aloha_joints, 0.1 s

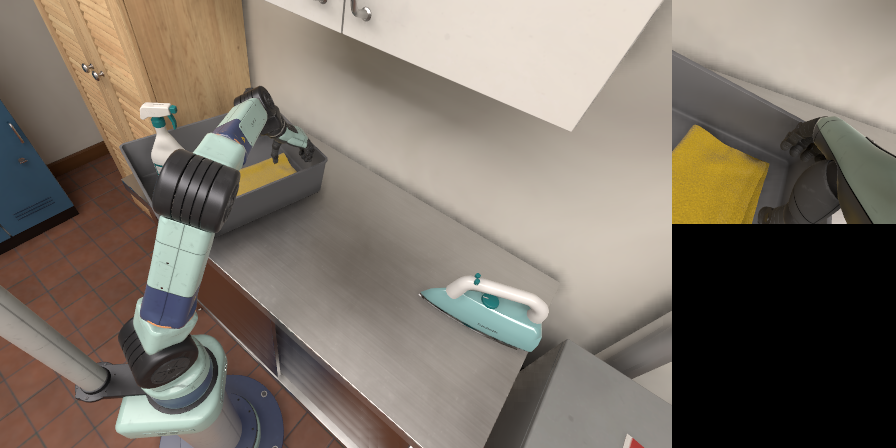R joints -33 25 47 86 -48 56 71, 282 534 131, -10 8 -99, 90 43 -5, 70, tips 15 4 124, 21 89 126, 4 89 125, -13 90 122, -27 91 109. Camera 290 -301 807, 12 64 -76, 99 -9 8
[-0.585, 0.434, 0.817, 1.500, -0.843, 0.976, 1.243, 0.73, 0.015, 0.004, 0.124, 0.021, 0.089, 0.126, 0.004, 0.089, 0.125, -0.013, 0.090, 0.122, -0.027, 0.091, 0.109]

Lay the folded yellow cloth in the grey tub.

[-0.508, 0.296, 0.887, 1.557, -0.701, 1.037, 1.139, 0.73, 0.015, 0.004, 0.124, 0.021, 0.089, 0.125, 0.004, 0.089, 0.125, -0.013, 0.090, 0.122, -0.028, 0.092, 0.109]
